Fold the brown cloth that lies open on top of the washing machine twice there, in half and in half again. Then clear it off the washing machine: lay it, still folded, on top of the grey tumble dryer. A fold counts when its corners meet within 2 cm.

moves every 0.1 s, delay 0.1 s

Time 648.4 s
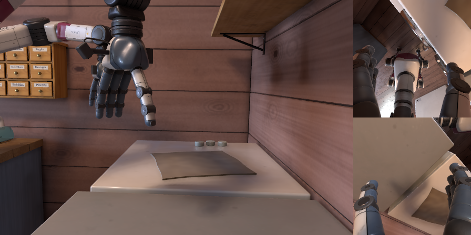C507 R476515387500600500434500575126t500425645i523574647m500574647r477574647e423418432 L438518501500600500566500425126t500576645i523426647m500426647r477426647e366451533

hold
R500504500e503508506 L500504500
R501512501499500501500e507522515 L501513501499500501500e503512504
R502521501e511534521 L501523501e506521509
R502525502e513538522 L502527501e507525512
R500524501e513535520 L501524501e506523512
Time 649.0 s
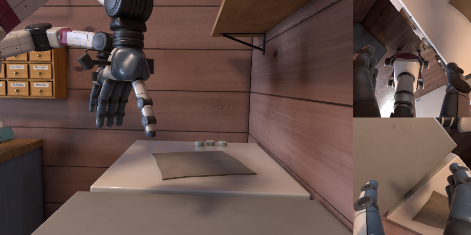C507 R477521387499600499434500575126t500425645i523574647m500574647r477574647e426426438 L438525501499600499566500425126t500576645i523426647m500426647r477426647e367456534

R499518499e511528515 L499517500e505517510
R498510498501500499500e507518509 L498507499501500499500e503508507
R499502499e502508505 L499500498
Re500502502
L499498499
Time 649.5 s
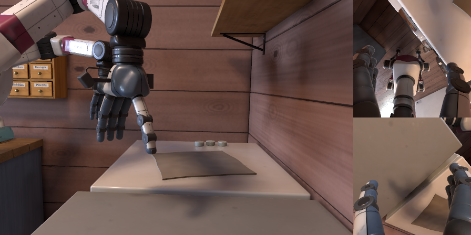C507 R477527387500600500434500575126t500425645i523574647m500574647r477574647e430439445 L439530501500600500566500425126t500576645i523426647m500426647r477426647e369463539

hold
hold
hold
R502500500500501499500
R509503501500503497500e502498496
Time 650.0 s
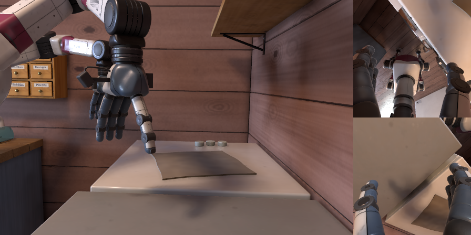C507 R476527387500600500434500575126t500425645i523574647m500574647r477574647e430439445 L438530501500600500566500425126t500576645i523426647m500426647r477426647e369463539

R520508504501506494500e505497493
R532510506502510490500e506495491
R541512509503515486500e508494487
R550513513506520483500e509491483
R557512517509526480500e511491479
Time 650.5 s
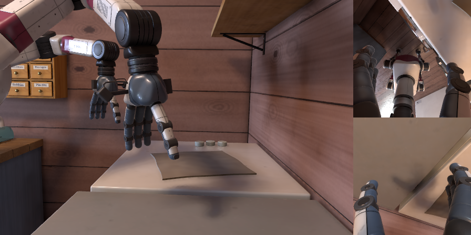C507 R492532391516599502449507586126t500425645i523574647m500574647r477574647e433437441 L438530501500600500566500425126t500576645i523426647m500426647r477426647e369463539

R561510521512532479500e511490476
R561506525516538479500e511489473
R558502527521544480500e512488468
R552499529526549482500e512488465
R542497530530554486500e511489464
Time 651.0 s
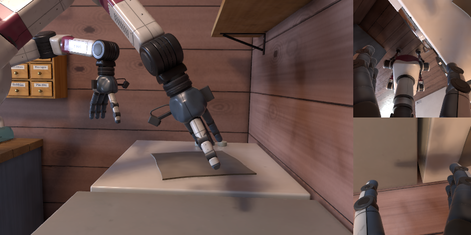C507 R523535403551586504514487598126t500425645i523574647m500574647r477574647e440433429 L438530501500600500566500425126t500576645i523426647m500426647r477426647e369463539

R529495532533557492500e510491464
R516494535535557497500e509494468
R506493539531553502500e508499477
R500493544522541507500e509504489
R498492551511526511500e509508501
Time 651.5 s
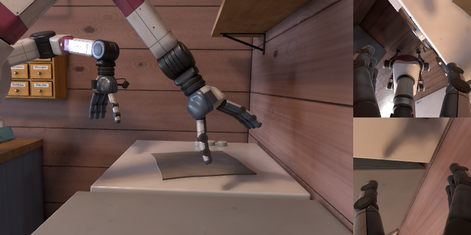C507 R534533419558581495578447533126t500425645i523574647m500574647r477574647e446429411 L438530500500600500566500425126t500576645i523426647m500426647r477426647e369463539

R495492556503513513500e511513512
R488495559500503516500e512517518
R481496561500498519500e508517522
R475497559502495520500e508517520
R471495555504493519500e508515514
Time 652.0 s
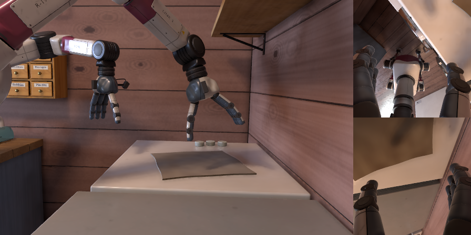C507 R527530451530595490595471509126t500425645i523574647m500574647r477574647e451436418 L438530501500600500566500425126t500576645i523426647m500426647r477426647e369463539

R471494547505493517500e506513513
R475494539506493515500e505511510
R480495530505494512500e503508506
R486496518503496508500e503506505
R493498508502498504500
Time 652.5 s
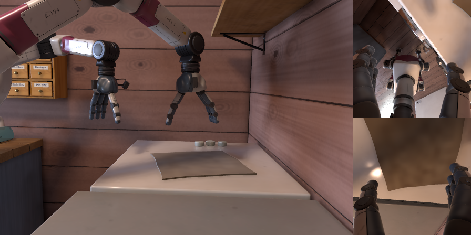C507 R512527473504600499598496519126t500425645i523574647m500574647r477574647e453442424 L438530501500600500566500425126t500576645i523426647m500426647r477426647e369463539

R498500503
hold
hold
hold
R501505499 L500500501501503500500t500492500i500508500m500508500r500508500
R502512500 L500501502501506499500t500488500i500512500m500512500r500512500
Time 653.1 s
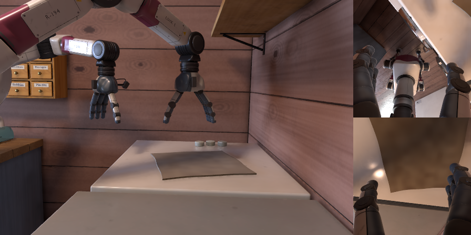C507 R511527474502600501598498520126t500425645i523574647m500574647r477574647e453443425 L438530501500600500566500425126t500576645i523426647m500426647r477426647e369463539

R502523500 L499501503502511498500t500489500i500511500m500511500r500511500
R503531501 L499500504503515498500t500491499i500511499m500511499r500511499
R504537500 L498500505504518498500t500493500i500511500m500511500r500511500
R504540500 L499501505504519498500t500494500i500511500m500511500r500511500
R504540500 L499501505504519498500t500493500i500512500m500512500r500512500
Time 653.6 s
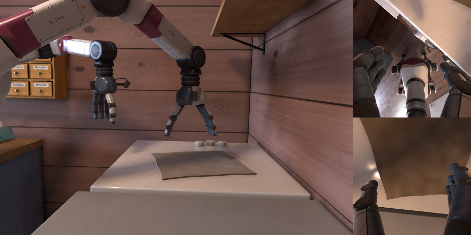C507 R513539474502600500598498520126t500425645i523574647m500574647r477574647e457448427 L438530502503600504549502413099t500561645i523444647m500444647r477444647e368463540

R503537501 L498501505504519498500t500493500i500512500m500512500r500512500
R502530500 L498500506505519497500t500492499i500511500m500511500r500511500
R501522500 L498500506504520497500t500491499i500505500m500505500r500505500
R500516500 L498500505504520498500t500490500i500504500m500504500r500504500
R500513500 L499501506504519498500t500489500
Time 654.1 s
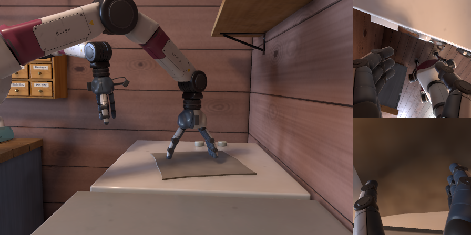C507 R514557474502600500598498520126t500425645i523574647m500574647r477574647e461458430 L437531505510599510515508401074t500551645i523460647m500460647r477460647e365463542

R500510500 L499501506504519498500t500499500
R500506500 L498501505504518498500t500491499i500507499m500507499r500507499
L499501503503512498500t500496500i500501500m500501500r500501500
Lt500491500i500503500m500503500r500503500
Lt500499500i500497500m500497500r500497500
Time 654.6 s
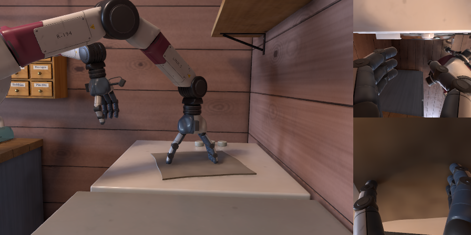C507 R514560474501600500598499520126t500424645i523574647m500574647r477574647e462460431 L436531508517598512486515402060t500542645i523464646m500464646r477464646e361463545

hold
hold
R496504501 L500500501500502500500
R492504502500501499500t500501501 L500500502501505500500
R484504504500503499500 L499500503502510499500
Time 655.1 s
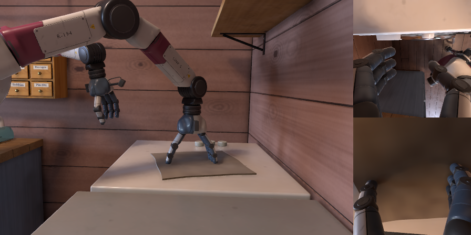C507 R513560475501600501598499520126t500424645i523574646m500574647r477574646e461460431 L436531508518598512482515403060t500540645i523462646m500462646r477462646e361463545

R478504507500505499500 L499500505503515498500
R472504509500506499500 L499500506504518498500
R470504509500506499500 L499501506504519498500
R469504509500506499500 L499501506504519497500
R469504509500506499500t500501500 L499501506504519497500
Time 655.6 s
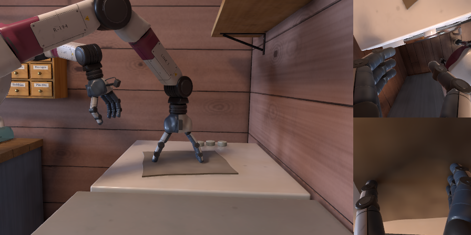C507 R501560478501600500599499511126t500424645i523574646m500574647r477574646e456454434 L436531511524596512456522413060t500540645i523462646m500462646r477462646e358464548

R468504510499506499500 L498500506504519498500
R468505510499506499500i500499500 L499500506504519498500
R468504510500507499500t500501500r500499501 L499501507504519498500
R468504509500507499500i500498501 L499501507504519498500
R471504508500506499500 L499501506504519497500
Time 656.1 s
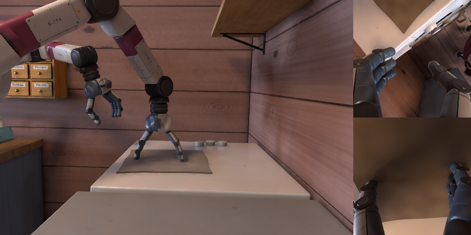C507 R487560482501600500600499501126t500424645i523575646m500574646r477575646e447448440 L435532513532594510432530433060t500540645i523462646m500462646r477462646e352466552

R474504508500505499500r500498500 L499500506504519497500
R480504506 L499501506504519498500
R487503504500502499500r500498501 L499501506504519498500e489509508
R494497502i500498501m500499501r500498501 L499501507504519498500
R497490501e496493497 L499501507503519498500
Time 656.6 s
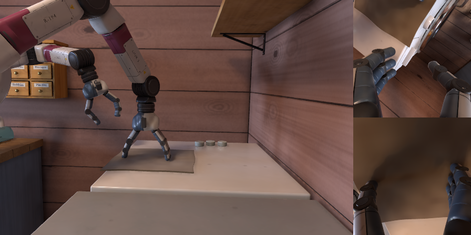C507 R476560486501600500600499494126t500425645i523575646m500574646r477574646e439445444 L435532516538592504415537463060t500540645i523462646m500462646r477462646e346469556

R499484500i500499500r500499500 L499500506503518498500
R500482500i500501500m500500499r500501500 L499500505503516498500
R500489500t500499500m500500499r500501499 L499501504503512498500
L500502503502508499500
hold
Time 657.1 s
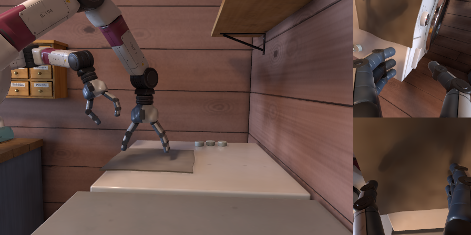C507 R475554486502600500600498493126t500425645i523574647m500573647r477574647e437440441 L434532519542591498409542492060t500540645i523462646m500462646r477462646e341472559

Rr500501500 L500500500500501500500
hold
hold
hold
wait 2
Re511501491
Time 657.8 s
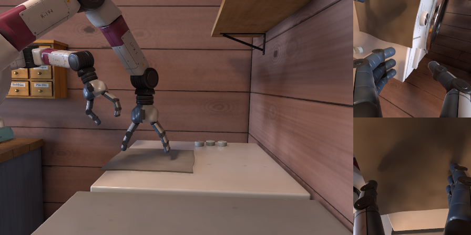C507 R475554486502600500600498493126t500424645i523574647m500574646r477574647e437440441 L434532519542591497409542496060t500540645i523462646m500462646r477462646e340472559

Re522503482
R500501499e528505476
Re527507477
Re527510477
R500500500e529515477
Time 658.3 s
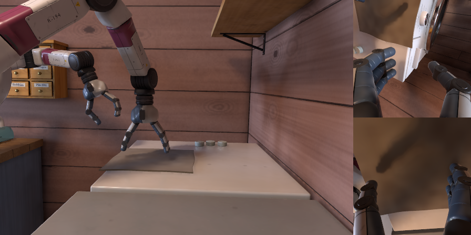C507 R475554486502600500600498493126t500424645i523574647m500574646r477574647e447442433 L434532519542591497409542496060t500540645i523462646m500462646r477462646e340472559

Re529518477
Re526520478
Re529525476
R499500500e538533468 Le499500500
Re553552454
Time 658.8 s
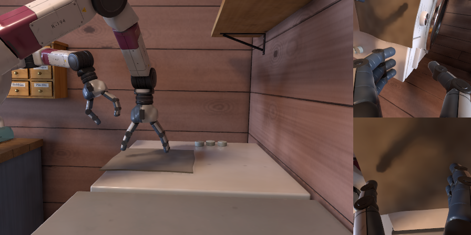C507 R474554486502600499600498494126t500424645i523574647m500574646r477574647e454445427 L434532519542591497409542496060t500540645i523462646m500462646r477462646e340473560

Re540550465
R500499500t500509500i500491499m500491500r500491500e519530483
R496498499499500499500t500513500i500488499m500487500r500488500e507512492 L499501501500500499500
R493498494499500497500t500511500i500490499m500488500r500489500 L501503499
R490497490500500495500t500509499i500490499m500488500r500490499 L501505499500500498500
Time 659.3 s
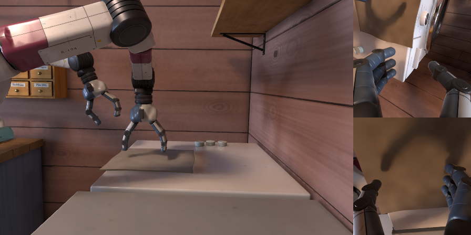C507 R474553486503600500600497493116t500431646i523565647m500565647r477566647e471464413 L434532519542591497409542496060t500540645i523462646m500462646r477462646e340473559

R485493488500500494500t500507500i500488500m500488500r500489500 L501506499499500497500
R481491485499500492500t500506500i500488500m500488500r500489500 L501507498499500497500
R479490483499500490500t500507500i500487500m500488500r500488500e490477495 L503509497500500496500
R478490482499500490500t500508500i500488500m500488500r500489500e490479497 L504511497500500495500
R477490482499500490500t500508499i500490500m500495500r500489500e488479499 L504513497500500495500
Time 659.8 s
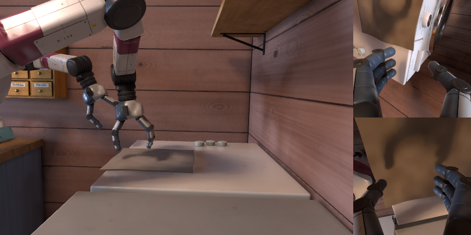C507 R467550478516599499598484493087t500442646i523548646m500547647r477549647e468454410 L435536518547588497412547495060t500540645i523462646m500462646r477462646e340475560

R477490482498500490500t500509499i500495500m500495500r500495500e486478502 L504513497500500495500
R477493482498500490500t500510500i500497500r500495500e485480506 L504514497499500494500
R477496484498500489500t500511500i500498500m500497500e484483512 L504514498499500494500
R478498487499500489500t500502500i500497500e482484517 L504513497500500494500
R479501489499500488500t500509499i500493499m500493499r500493499e480486524 L504512496500500494500
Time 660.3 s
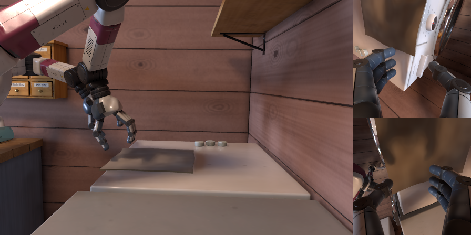C507 R454545468537593498593463494065t500456645i523539647m500539647r477538647e460444411 L438543517556583496417556495060t500540645i523462646m500462646r477462646e340481561

R480506491499500488500t500501500i500499500m500499500r500499500e483494529 L504513497499500495500
R481509493498500488500t500510499i500497500m500496500r500497500e487503533 L504514498499500495500
R482510495498500489500t500501500i500503500m500502500r500503500e483503536 L503513497500500495500
R482510495499500489500i500503500m500502500e478504539 L502510496500500495500
R483510495499500489500 L502508498500500496500
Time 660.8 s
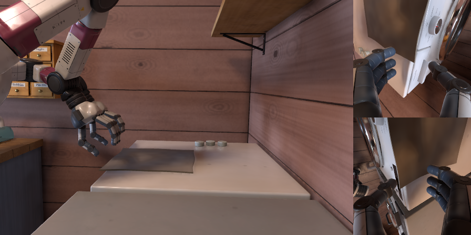C507 R446548464554584496584446495056t500462645i523535646m500535646r477535647e451441427 L440549515562578496422562495060t500540645i523462646m500462646r477462646e340487562

R486509497499500491500 L502507499499500497500
R490507498499500493500 L502505499
R493505498 L501503499500500498500
R496502498500500498500
R499501499
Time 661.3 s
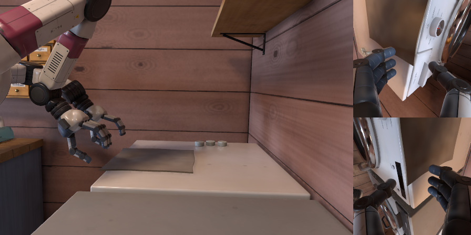C507 R439552463566575496575434495059t500461645i523538646m500537646r477538646e441444442 L441553514567574495426566494060t500540645i523462646m500462646r477462646e340491562

hold
hold
hold
R501504500 L502504499
R502508499 L503508499
R504514498e508515506 L506515498
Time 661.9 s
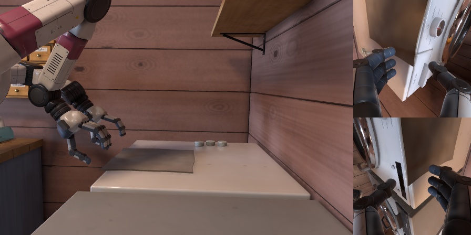C507 R439553462567574496574433495059t500461645i523538646m500537646r477538646e441444442 L442554514567574495426567495060t500540645i523462646m500462646r477462646e340491562

R505519497e528534501 L508519497
R509522496e534540497 L511522496
R513520496e526532495 L514519497
R514512497e514515494 L515512497
R516506498e510505491 L516507498
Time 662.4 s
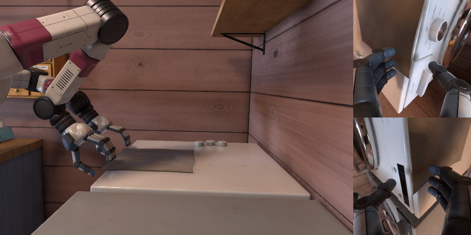C507 R443562461566575496574433495059t500461645i523538646m500538646r477538646e452458443 L446562513567574496426566495060t500540645i523462646m500462646r477462646e345497561

R517502499 L517503498
R516501498 L516501499
R512500499 L512500499
R508500499 L508500500
hold
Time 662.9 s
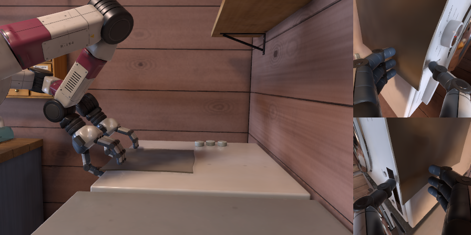C507 R451564460567575496574433495059t500461645i523538646m500538646r477538646e456459438 L455564512567574495425566495060t500540645i523462646m500462646r477462646e352498557

hold
hold
Rt500505500i500495500m500495500r500495500 Li500505500m500505500r500505500
hold
Rt500505500i500495500m500495500r500495500 Li500505500m500505500r500505500
Rt500505500i500495500m500495500r500495500 Li500505500m500505500r500505500
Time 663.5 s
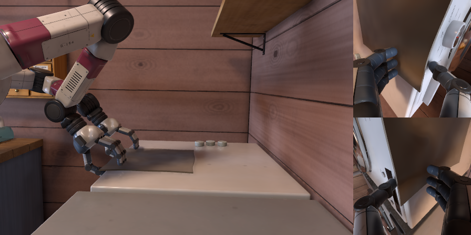C507 R452563460567574496574433495053t500464645i523534646m500534646r477534646e456459437 L455564512567574495426567495057t500540645i523466646m500466646r477466646e353498557

Rt500499500i500495500m500495500r500495500 Li500505500m500505500r500505500
Ri500495500m500495500r500495500 Li500505500m500505500r500505500
Ri500495500m500495500r500495500 Li500505500m500505500r500505500
Ri500495500m500495500r500495500 Li500505500m500505500r500505500
Ri500496500m500495500r500495500 Li500505500m500505500r500505500
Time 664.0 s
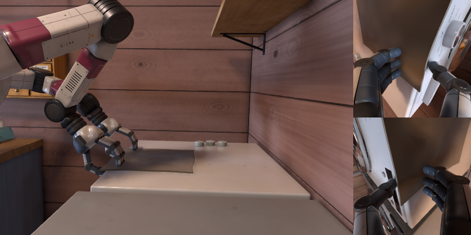C507 R452563460567574496574433495046t500463645i523527646m500527646r477527647e456459437 L455564512567574496426567495050t500540645i523472646m500472646r477472646e353498557

Ri500496500m500495500r500495500 Li500504500m500504500r500504500
Ri500496500m500495500r500495500 Li500504500m500504500r500504500
Ri500496500m500495500r500495500 Li500504500m500504500r500505500
Ri500496500m500495500r500495500 L500500500i500504500m500504500r500505500
Ri500496500m500495500r500495500 Li500504500m500504500r500505500
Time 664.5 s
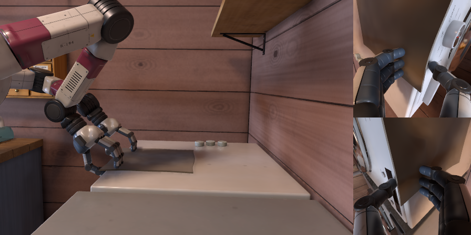C507 R452563460567574496574433495040t500463645i523522646m500520646r477521647e456459437 L455564512567574496426567495044t500540645i523478646m500478646r477477647e353498557

Ri500496500m500495500r500495500 Li500504500m500505500r500506500
Ri500496500m500495500r500495500 Li500504500m500505500
Ri500496500m500495500r500495500 Li500504500m500505500r500507499
Ri500495500m500494499r500494499 Li500505500m500506500r500508499
Ri500495500m500493499r500493499 Li500505500m500506499
Ri500495500r500493499 Li500505500m500507499r500502499
Ri500494499m500493499 Li500506500m500507499
Ri500493499m500498499r500498499 Li500506499m500504499
Li500507499m500502499
Rt500501500i500498499m500497499r500497499 Lt500497500i500504498m500504498r500503499
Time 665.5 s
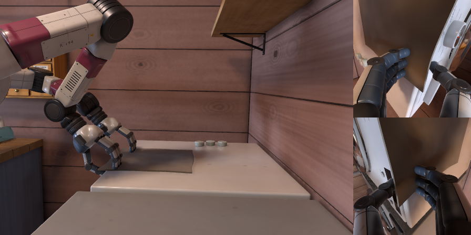C507 R452563460567574496574433495033t500463645i523514647m500513648r477514648e456458437 L455563512567574496426567495038t500540645i523487648m500484648r477481647e353498557

Rt500507499i500495498m500493498r500493498 Lt500494500i500505498m500506498r500504499
Rt500516497i500490496m500489496r500489496
Rt500524494i500486494m500485494r500485494 Lr500504499
Ri500486495m500486495r500486495 Lt500495499i500506498m500506498
Rt500513497i500490497m500489497r500489497 Lt500495499r500504499
Rt500507499i500493499m500492499r500492499 Lr500504499
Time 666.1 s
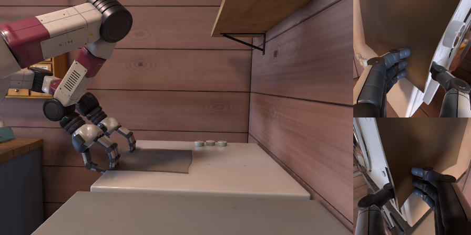C507 R451562460567574496574433495015t500474643i523508645m500507645r477507645e456458437 L455563512567574495426567495034t500537645i523488647m500486647r477483647e353498557

Rt500503500i500495499m500495499r500495499 Lt500496500i500506499m500506499r500504499
Rt500500501i500497500m500496500r500496500 Lt500495500m500506499r500505499
Rt500501500 Lt500494499i500507498m500507498r500505499
Ri500496499 Lt500493499i500508498m500508498r500506499
Ri500496499r500495499 Lt500496499i500506498m500506498r500504499
Rm500496499 Lt500497500m500506499r500504499
Rt500502500 Lt500497500i500506498
hold
Rm500496499 Lr500504499
Ri500496499
hold
L501505500
R503505500 L501504500
R502505500
L500504500m500506498
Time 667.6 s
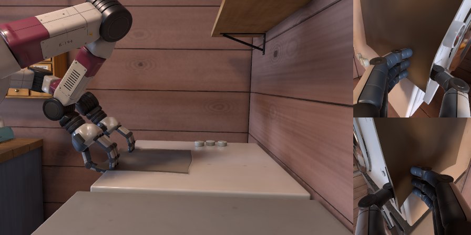C507 R451562460567574496574433495016t500472644i523507646m500506647r477506647e456458437 L455563512567574496426567495027t500534644i523491647m500489647r477486646e352498557

R502504500m500495499 L499503500
R501503500t500503500
R500503500 L499502500t500496500i500505499
R500502500i500496499r500495498 L498502500m500505499
R499502500i500495499 L498501500i500505499m500505499r500503500
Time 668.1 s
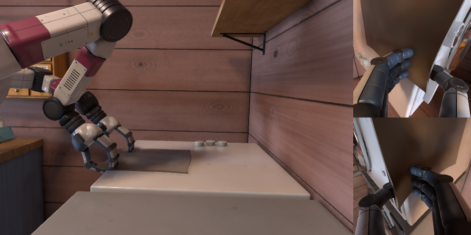C507 R451562460567574496574433495016t500473645i523507647m500506647r477506647e456458437 L454562512567574496426567495023t500532645i523493647m500491646r477487646e352497558

R499501500t500504499m500495498 L498501500t500497499m500505499r500504499
R498500501m500495498r500495499 L498500500i500505499m500505499
R498500501i500496499r500495499 L498500500t500497500i500505499m500505499r500504500
R498500500m500496499 L498500500t500496500i500505499m500505499r500503500
R498500500t500503499i500496499m500496499r500496499 Lt500495499i500505498m500505498r500504499
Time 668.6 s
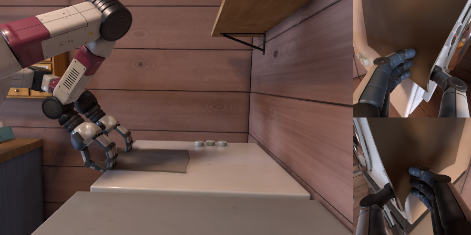C507 R450561460567574496574433495010t500475644i523504646m500503646r477502646e455457437 L453562512567574496426567494016t500529644i523496646m500495646r477491646e351497558

Rt500504499m500496499 L499500500t500494499i500506498m500506498r500504499
R499500501t500505499i500496499m500496499r500496499 L499500501t500494499i500506498m500506499r500505499
R499500500t500506498i500496498m500495498 L499500501t500494499
R499500500t500507498i500495498m500495498r500496498 L499500500t500494499i500505499m500506499r500505499
Rt500508498i500494498m500495498r500496498 Lt500492498i500504499m500507498r500505499
